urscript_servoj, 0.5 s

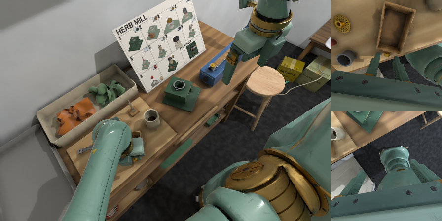R joints 145 3 -92 98 164 -103 124, 343 62 304, 0 0 -100, 0 -100 0, 110. L joints 33 100 -34 124 116 -87 34, 365 440 62, 0 -1 -100, -36 -93 1, 32. Torso joints 229. Base. Camera 158 376 641, 47 -19 -86, -48 -87 -7
servoj([2.5323, 0.0482, -1.6054, 1.7044, 2.8621, -1.7959, 2.1716]) # right
rq_move(0) # right
servoj([0.5777, 1.7445, -0.5915, 2.1634, 2.0303, -1.5253, 0.5906]) # left
rq_move(181) # left
set_torso([0.229])
set_base([0.000, 0.000, 0.0000])

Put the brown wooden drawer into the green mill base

servoj([0.5467, 1.6975, -0.6256, 2.1448, 1.9416, -1.4845, 0.5903]) # left
